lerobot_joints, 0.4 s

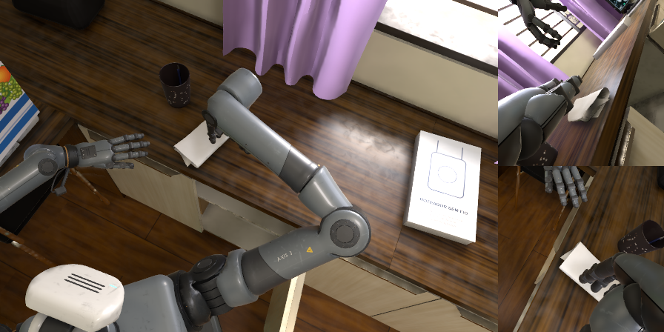R joints 39 116 -18 121 122 -84 -2, 417 -364 993, -36 -24 -90, 76 49 -43, 96, tips 17 -13 122, 29 106 123, 6 108 124, -18 107 121. L joints 65 52 -65 104 120 -33 -59, 549 -66 817, 17 -45 -87, 12 89 -44, 28, tips 58 -103 74, 33 -142 96, 6 -153 101, -22 -144 97. Torso joints 492. Camera -48 -201 1883, 39 -19 -90, -33 -94 5
{"right_j1.pos": 38.5, "right_j2.pos": 116.4, "right_j3.pos": -18.5, "right_j4.pos": 120.9, "right_j5.pos": 122.4, "right_j6.pos": -83.6, "right_j7.pos": -2.2, "right_grip.pos": 100, "right_thumb_x.pos": 16.7, "right_thumb_y.pos": -12.6, "right_thumb_z.pos": 121.9, "right_index_x.pos": 29.1, "right_index_y.pos": 106.3, "right_index_z.pos": 123.4, "right_middle_x.pos": 5.6, "right_middle_y.pos": 107.5, "right_middle_z.pos": 124.3, "right_ring_x.pos": -18.0, "right_ring_y.pos": 107.3, "right_ring_z.pos": 121.2, "left_j1.pos": 65.0, "left_j2.pos": 51.8, "left_j3.pos": -65.0, "left_j4.pos": 103.8, "left_j5.pos": 119.6, "left_j6.pos": -32.7, "left_j7.pos": -58.5, "left_grip.pos": 29, "left_thumb_x.pos": 57.8, "left_thumb_y.pos": -103.2, "left_thumb_z.pos": 74.2, "left_index_x.pos": 33.3, "left_index_y.pos": -142.4, "left_index_z.pos": 96.0, "left_middle_x.pos": 5.6, "left_middle_y.pos": -152.9, "left_middle_z.pos": 101.5, "left_ring_x.pos": -21.8, "left_ring_y.pos": -143.9, "left_ring_z.pos": 96.7, "t1.pos": 491.8}

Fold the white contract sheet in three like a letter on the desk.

{"done": true}
